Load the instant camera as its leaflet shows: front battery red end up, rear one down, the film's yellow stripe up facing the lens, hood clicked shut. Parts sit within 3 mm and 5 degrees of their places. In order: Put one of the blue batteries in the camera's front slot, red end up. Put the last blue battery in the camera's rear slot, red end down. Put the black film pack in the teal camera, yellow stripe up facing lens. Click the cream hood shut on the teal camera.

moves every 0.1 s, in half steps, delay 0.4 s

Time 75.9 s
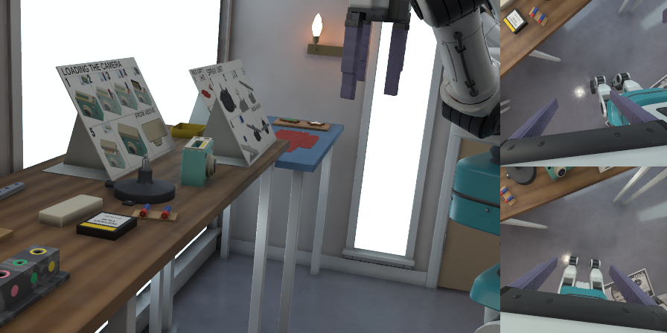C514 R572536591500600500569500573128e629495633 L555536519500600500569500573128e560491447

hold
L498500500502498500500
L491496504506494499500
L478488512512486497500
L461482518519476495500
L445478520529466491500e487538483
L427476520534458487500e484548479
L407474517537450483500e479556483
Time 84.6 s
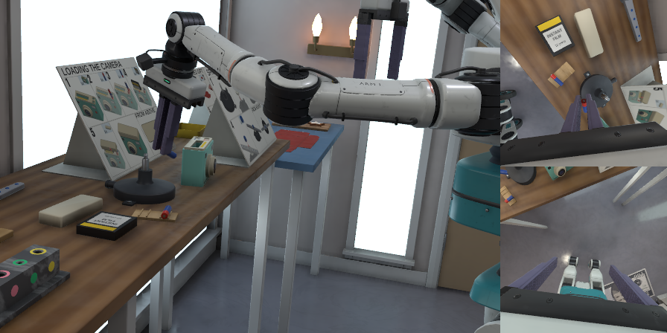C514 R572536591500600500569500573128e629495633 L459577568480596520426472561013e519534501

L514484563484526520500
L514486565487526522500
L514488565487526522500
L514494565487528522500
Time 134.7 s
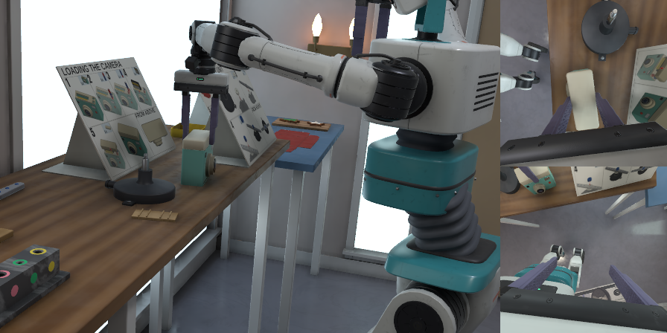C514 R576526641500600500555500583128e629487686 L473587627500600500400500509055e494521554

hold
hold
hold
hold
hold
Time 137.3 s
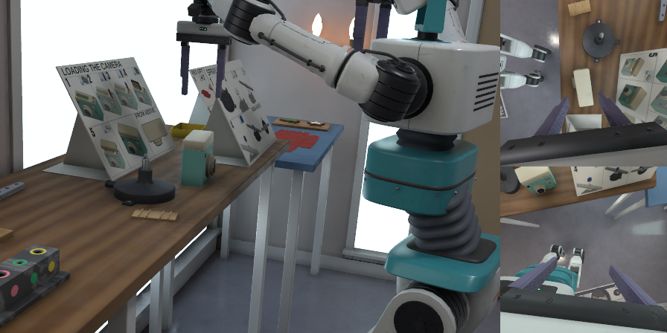C514 R576526641500600500555500583128e629487686 L473557627500600501400500509072e500508558

hold
hold
hold
hold
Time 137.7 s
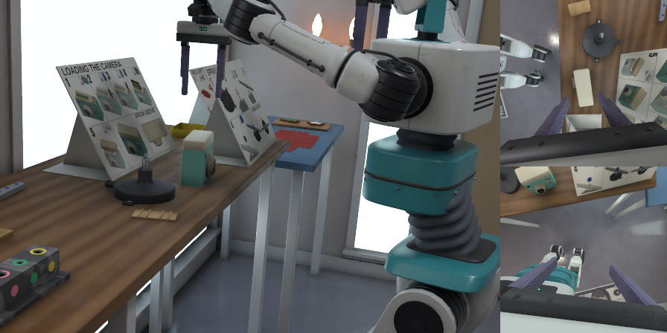C514 R576526641500600500555500583128e629487686 L473557627500600501400500509072e500508558

done
